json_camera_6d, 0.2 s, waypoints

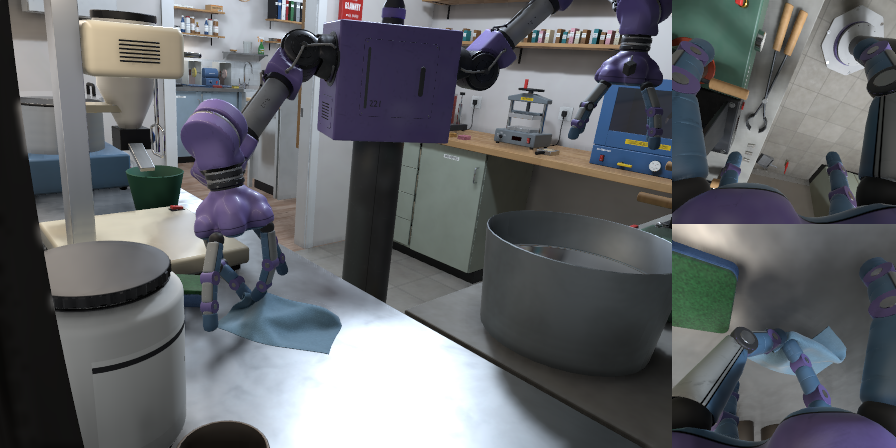R -144 114 849, 17 96 21, 92 -8 -39, 0, tips 0 -9 179, 115 0 177, 0 10 179, -116 0 177. L 641 -207 1163, -7 95 31, -96 2 -28, 195, tips 0 110 179, 110 0 179, 0 -110 179, -110 0 179. Camera 414, 7 -95 -31
{"right": {"position": [-0.144, 0.114, 0.849], "rotation": [0.360, -0.265, 0.895, 0.917, -0.078, -0.392], "gripper": 0.000, "thumb": [0.000, -0.009, 0.179], "index": [0.115, 0.000, 0.177], "middle": [0.000, 0.010, 0.179], "ring": [-0.116, 0.000, 0.177]}, "left": {"position": [0.641, -0.207, 1.163], "rotation": [0.266, 0.315, -0.911, -0.961, 0.017, -0.275], "gripper": 0.195, "thumb": [0.000, 0.110, 0.179], "index": [0.110, 0.000, 0.179], "middle": [0.000, -0.110, 0.179], "ring": [-0.110, 0.000, 0.179]}}

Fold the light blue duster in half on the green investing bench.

{"right": {"position": [-0.144, 0.114, 0.849], "rotation": [0.362, -0.266, 0.894, 0.917, -0.069, -0.392], "gripper": 0.004, "thumb": [0.000, -0.016, 0.178], "index": [0.138, 0.000, 0.163], "middle": [0.000, 0.015, 0.178], "ring": [-0.136, 0.000, 0.166]}, "left": {"position": [0.641, -0.207, 1.162], "rotation": [0.266, 0.315, -0.911, -0.961, 0.018, -0.275], "gripper": 0.195, "thumb": [0.000, 0.110, 0.179], "index": [0.110, 0.000, 0.179], "middle": [0.000, -0.110, 0.179], "ring": [-0.110, 0.000, 0.179]}}
